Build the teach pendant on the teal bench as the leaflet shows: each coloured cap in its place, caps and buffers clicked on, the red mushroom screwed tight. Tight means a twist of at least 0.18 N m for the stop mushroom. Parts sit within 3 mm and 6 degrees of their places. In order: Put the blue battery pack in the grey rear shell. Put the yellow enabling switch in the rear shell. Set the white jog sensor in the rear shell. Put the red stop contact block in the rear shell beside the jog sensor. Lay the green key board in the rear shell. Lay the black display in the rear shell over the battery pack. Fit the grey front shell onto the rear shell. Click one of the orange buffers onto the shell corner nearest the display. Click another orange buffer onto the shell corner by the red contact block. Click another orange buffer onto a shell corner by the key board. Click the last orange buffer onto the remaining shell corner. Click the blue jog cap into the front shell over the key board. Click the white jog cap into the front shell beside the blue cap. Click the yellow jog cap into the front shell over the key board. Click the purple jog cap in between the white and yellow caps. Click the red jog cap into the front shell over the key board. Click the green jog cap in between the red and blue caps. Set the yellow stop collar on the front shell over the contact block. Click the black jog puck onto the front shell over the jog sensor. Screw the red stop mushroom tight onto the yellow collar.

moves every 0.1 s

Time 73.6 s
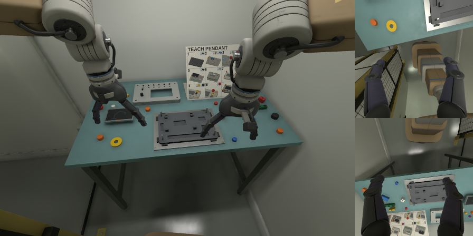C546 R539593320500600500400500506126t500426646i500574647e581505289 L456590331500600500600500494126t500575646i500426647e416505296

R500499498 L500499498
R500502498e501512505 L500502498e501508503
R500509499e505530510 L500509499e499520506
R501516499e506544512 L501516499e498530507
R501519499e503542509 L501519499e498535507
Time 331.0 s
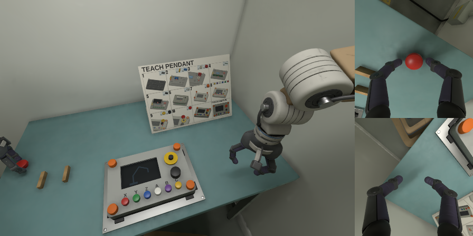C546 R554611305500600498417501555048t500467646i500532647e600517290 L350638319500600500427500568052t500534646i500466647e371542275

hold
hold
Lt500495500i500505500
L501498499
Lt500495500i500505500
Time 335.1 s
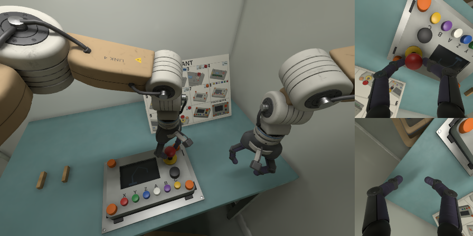C546 R553611305500600498417501555048t500467646i500532647e598517290 L495618322499600500432499427034t500526646i500475647e448525304

L500509499e503509501
L498503498500500500500
hold
hold
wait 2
L498498499
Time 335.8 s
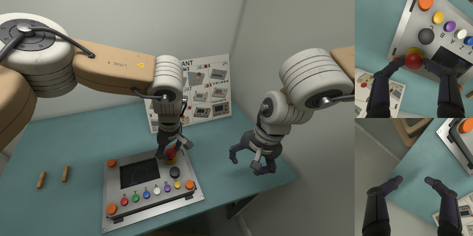C546 R553611305500600498417501555048t500467646i500532647e599517289 L495619321500600500432499427034t500526646i500475647e449527304

L497499499
L497499499
hold
hold
L498501500
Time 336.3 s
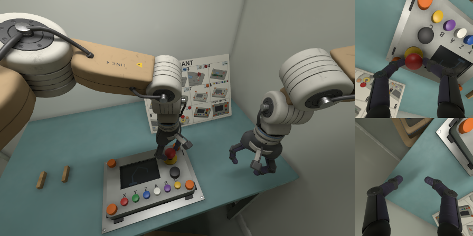C546 R553611305500600498417501555048t500467646i500532647e599517290 L494620322500600500432500427034t500526646i500475647e448527304

L498504500t500489496i500515496
L498508500t500482493i500525491
L499510499t500477491i500533487
L499506498i500533486
L499501499
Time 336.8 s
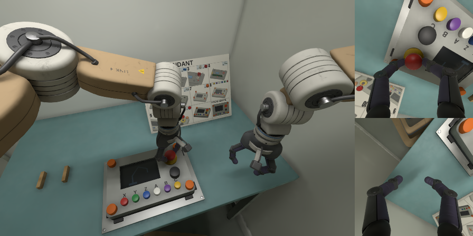C546 R553611305500600498417501555048t500467646i500532647e598517290 L494623322500600500432500427032t500524646i500475647e449530305

hold
hold
L499500499500523500500
L499500499500545500500
L499499500500554500500e506487496
L499499499500557500500
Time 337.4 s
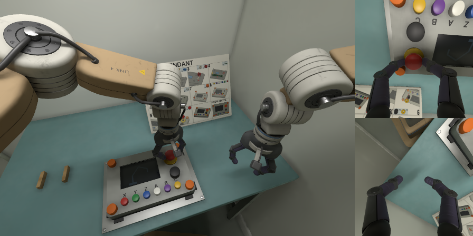C546 R553611305500600498417501555048t500467646i500532647e599517290 L494624322500600500405500470032t500524646i500475646e450527304

L500500499500556500500
L500500499500557500500
L499499499500557500500e502499499
L499499498500556500500
L500500498500557500500e500504501
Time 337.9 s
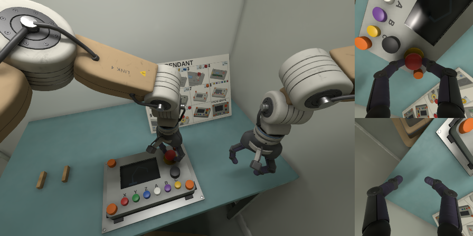C546 R553611305500600498417501555048t500467646i500532647e599517290 L494623322500600500425500566032t500524646i500475646e452523302

L500500498500556500500
L499499498500556500500e501501500
L499500498500555500500e502502500
L499500498500556500500e500504501
L499499498500555500500
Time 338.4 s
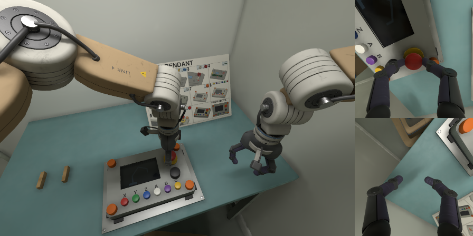C546 R553611305500600498417501555048t500467646i500532647e599517290 L494624322500600500517500599032t500524646i500475646e452523302

L499500498500556500500e501501500
L498500498500556500500e500504501
L498500498500556500500e499503501
L498500497500556500500e499503501
L498500498500556500500e500503501
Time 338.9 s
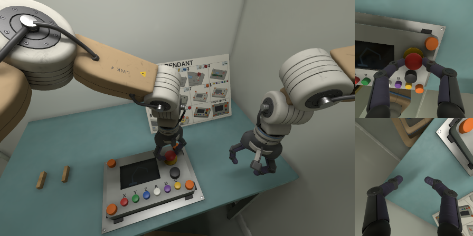C546 R553611305500600498417501555048t500467646i500532647e598517289 L494624322500600500593500536032t500524646i500475646e451523302

L498500498500555500500e502502500
L497500498500556500500e501501500
L497500498500556500500e501501500
L497500498500555500500e499503501
L497500499500555500500
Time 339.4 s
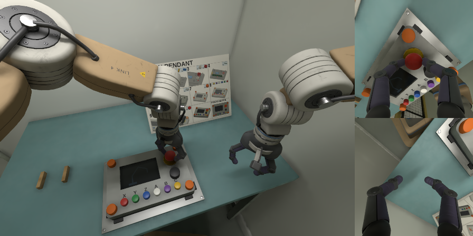C546 R553611305500600498417501555048t500467646i500532647e598517290 L494624322500600500580500440032t500524646i500475646e451523302

L497500499500556500500
L497499499500552501500
L497499499500533501500
hold
hold
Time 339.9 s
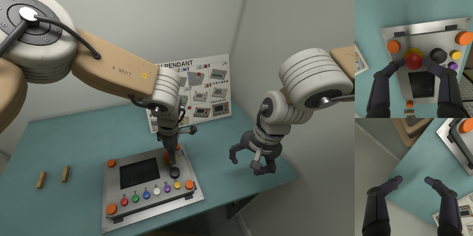C546 R553611305500600498417501555048t500467646i500532647e598517290 L494624322500600500522500402032t500524646i500475646e454519301

hold
Lt500489496i500517495
Lt500499500i500501500
L497498499t500502500i500498500
L497498499500496500500t500504500i500496500
L498499499500477500500t500506500i500494500
L499499499500457500500t500506500
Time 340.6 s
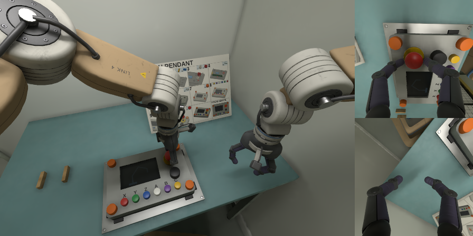C546 R553611305500600498417501555048t500467646i500532647e599517290 L494624322500600500543500410043t500530646i500470647e453520301

L499499499500448500500t500503500i500497500
L499499498500446500500
L500499498501446500500
L499499499501445500500
L499499499500446500500
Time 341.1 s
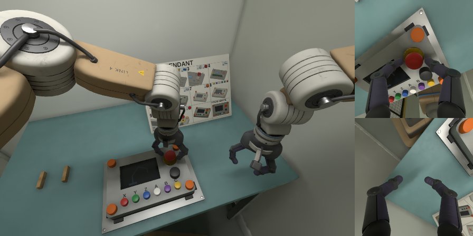C546 R553611305500600498417501555048t500467646i500532647e599517290 L494624322500600500599500486047t500532646i500468647e450526304

L499499499500445500500
L500499499500445500500
L500499498500446500500
L500499498500445500500e500508501
L499499499500446501500
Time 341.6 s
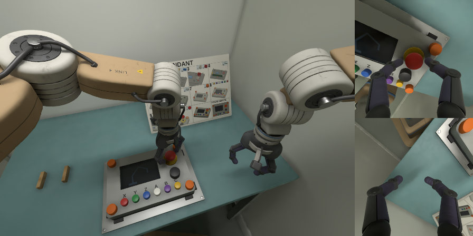C546 R553611305500600498417501555048t500467646i500532647e599517289 L494624322500600500564500577047t500532646i500468647e448532305

L499499499500447500500e504501498
L499499499501446500500
L499498499501446500500e502499499
L499499499500445500500e501499500
L499498499500445500500e501501500
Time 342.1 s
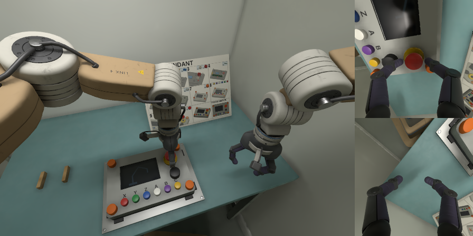C546 R553611305500600498417501555048t500467646i500532647e599517290 L494624322500600500472500596047t500532646i500468647e448533305

L499499499500445500500e501500500
L498500499500445500500
L499498499500446500500e501501500
L499499499500445500500e503498499
L499499499500445500500
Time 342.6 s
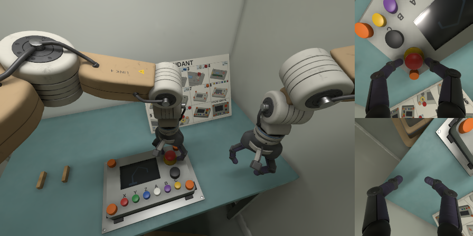C546 R553611305500600498417501555048t500467646i500532647e599517289 L494624322499600500404499528047t500532646i500468647e448533305

L498499499500445500500e499501501
L498499499500446500500e499499501
L499498499500445500500e499499501
L499499499500445500500e499500501
L498499499501445500500e500501500
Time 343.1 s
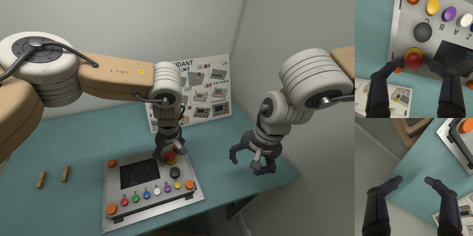C546 R553611305500600498417501555048t500467646i500532647e599517290 L494624322500600500425500434047t500532646i500468647e448533305

L498499498501450500500
L499499498500468500500
L499499499500487500500
hold
hold
Lt500495500i500505500
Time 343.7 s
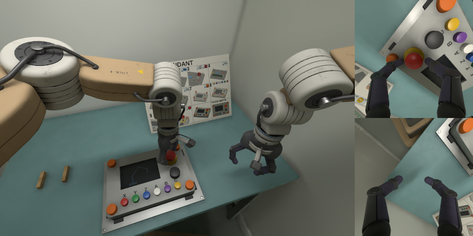C546 R553611305500600498417501555048t500467646i500532647e599517290 L494624322499600500456500410047t500532646i500468647e448535305

hold
L500498498t500495500i500505500
Lt500495500i500505500
Li500505500
L499499499t500497499i500506498
Lt500489496i500518494
Lt500481493i500528489
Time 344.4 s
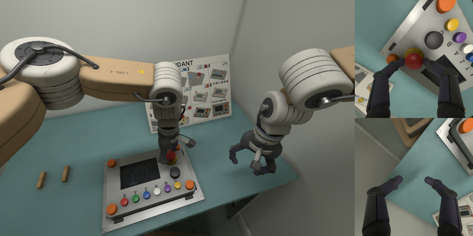C546 R553611305500600498417501555048t500467646i500532647e599517290 L494624322499600500456500410034t500526646i500475646e448535305

L499499499500504499500t500478492i500531487
L499499499500522499500t500478492i500531487
L499499499500542500500
L499499498500552500500e506487497
L499499498500553500500
